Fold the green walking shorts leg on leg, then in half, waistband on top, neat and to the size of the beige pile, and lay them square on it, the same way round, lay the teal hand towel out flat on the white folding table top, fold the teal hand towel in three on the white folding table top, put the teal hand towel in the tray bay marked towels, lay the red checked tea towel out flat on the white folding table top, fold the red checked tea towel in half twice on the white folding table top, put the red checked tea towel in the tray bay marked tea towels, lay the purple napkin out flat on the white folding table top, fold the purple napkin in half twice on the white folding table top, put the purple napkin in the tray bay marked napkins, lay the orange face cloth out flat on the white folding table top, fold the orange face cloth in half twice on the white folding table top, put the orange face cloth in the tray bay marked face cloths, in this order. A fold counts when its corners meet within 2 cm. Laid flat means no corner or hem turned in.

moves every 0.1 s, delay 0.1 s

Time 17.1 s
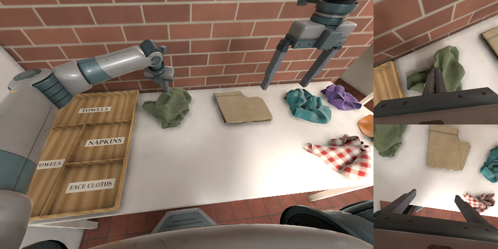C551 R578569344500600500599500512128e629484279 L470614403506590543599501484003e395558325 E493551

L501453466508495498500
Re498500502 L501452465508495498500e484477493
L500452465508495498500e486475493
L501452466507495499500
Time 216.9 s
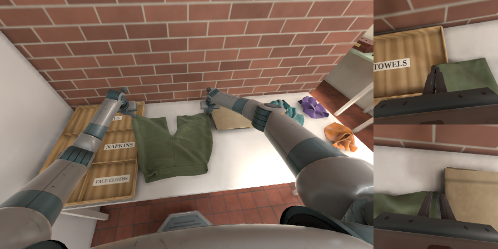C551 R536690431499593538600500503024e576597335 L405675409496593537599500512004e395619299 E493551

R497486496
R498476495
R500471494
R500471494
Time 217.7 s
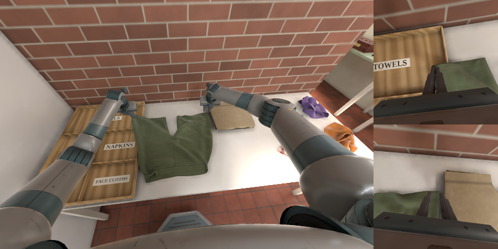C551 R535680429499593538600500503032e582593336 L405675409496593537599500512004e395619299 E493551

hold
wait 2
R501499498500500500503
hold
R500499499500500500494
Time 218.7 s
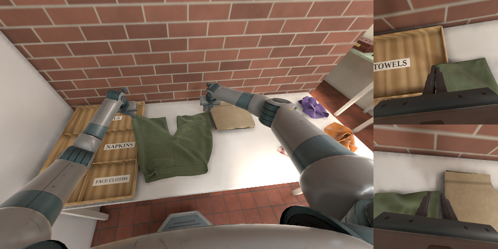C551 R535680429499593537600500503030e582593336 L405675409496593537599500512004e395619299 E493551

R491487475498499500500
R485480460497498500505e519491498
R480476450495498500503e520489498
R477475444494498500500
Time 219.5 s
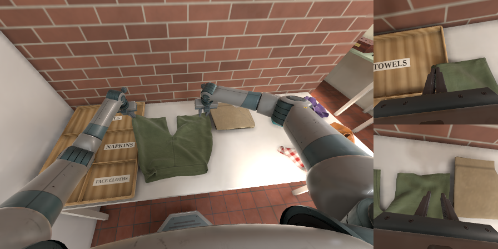C551 R523668402499596529600499507033e593588334 L405675409496593537599500512004e395619299 E493551

R469483444493498500505e494496504
R467486444493498500500
R465488444493498499500
R465492443493497499500
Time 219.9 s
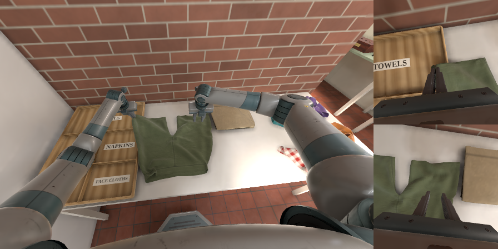C551 R514664388498597524600500509038e592588335 L405675409496593537599500512004e395619299 E493551

R465495444493497499500
R465497445494496499500
R465498446495495499503e476506505
R464498446495495500500
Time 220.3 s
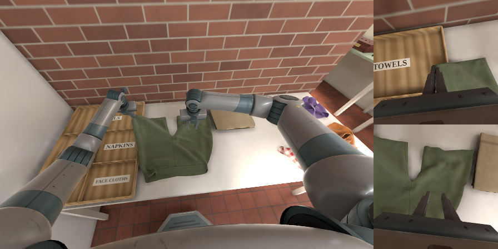C551 R503662371499598517599499512038e587589336 L405675409496593537599500512004e396619299 E493551

R463499447496495499495
R462500447496495499500
R461501448496494499500
R460501449496494499500
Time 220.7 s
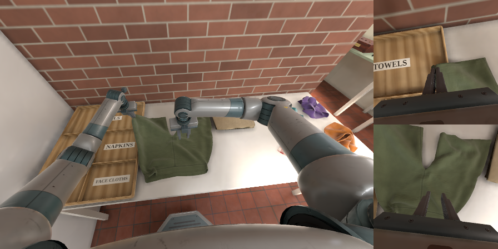C551 R492662354499599513598499518036e578592338 L405675409496593537599500512004e396619299 E493551

R458501449496494500500
R459501450496494499500e457510500
R460502450496494499500e456510499
R460503451496495499500e455509497
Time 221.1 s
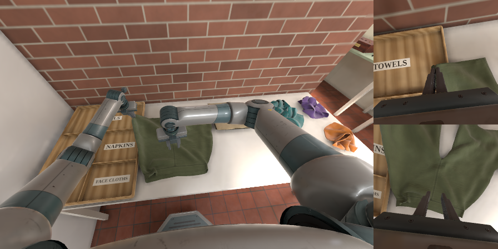C551 R477663337499600509597499525036e562596338 L405675409496593537599500512004e396619299 E493551

R460504451496495499500
R459504451496495500500
R459505451496494500500
R458506452496494500500
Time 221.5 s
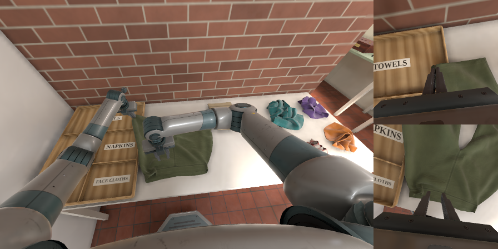C551 R466665324500600505596499529036e551599337 L405676409496593537599500512004e396619299 E493551

R457507455496494499500
R460506461
R467505469498496500500
R479503480
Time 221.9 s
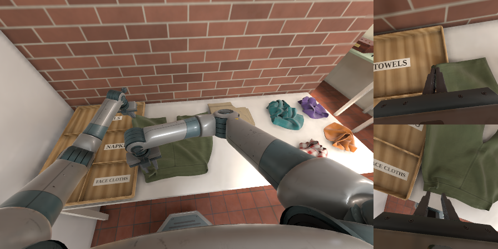C551 R452667310501600501594499535036e533604331 L405676409496593537599500512004e396619299 E493551

hold
hold
hold
hold
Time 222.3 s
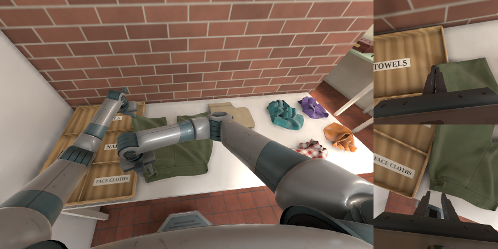C551 R449668307500600500593500537036e530605330 L405676409496593537599500512004e396619299 E493551

hold
R496507499
R492517500500500500503
R487528500e489509492
R485534500500501500493
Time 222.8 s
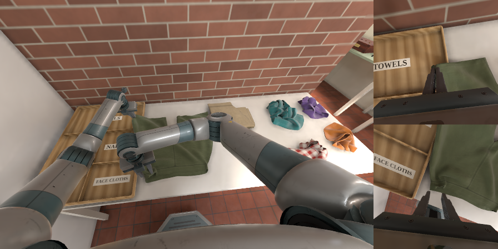C551 R448670307500600500593500537039e529605329 L405676409496593537599500512004e396619299 E493551

R485536499
R488535499
R492531499500500501500
R496527500
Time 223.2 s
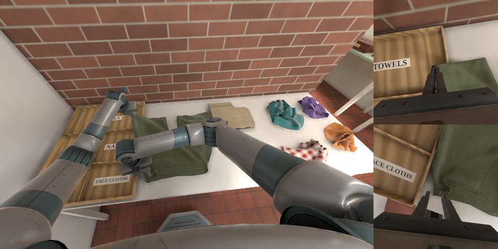C551 R443682307501600500593499536039e525610325 L405675409496593537599500512004e396619299 E493551

R500524500
R501520500
R502516500
R502511499
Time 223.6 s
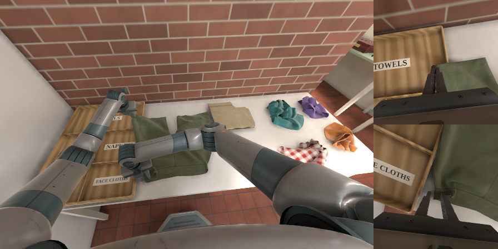C551 R442690307500600499593500536032e525613323 L405675409496593537599500512004e396619299 E493551

hold
hold
hold
hold
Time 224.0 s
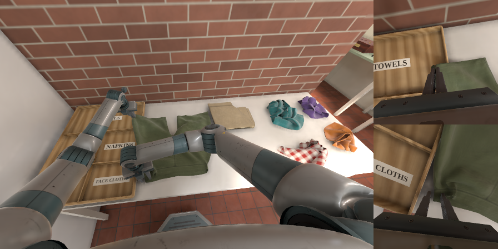C551 R442692308500600500593500536032e525614322 L405675409496593537599500512004e396619299 E493551

R501500499500500500492
hold
hold
hold
R501500499500500500492
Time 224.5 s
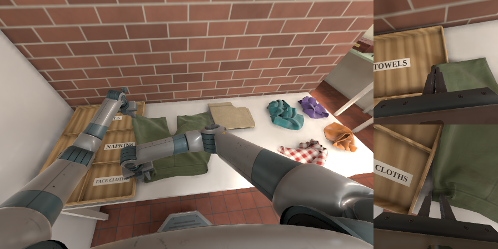C551 R442692308500600500593500536024e525614322 L405675409496593537599500512004e396619299 E493551

hold
hold
hold
R501500499500500501493
hold
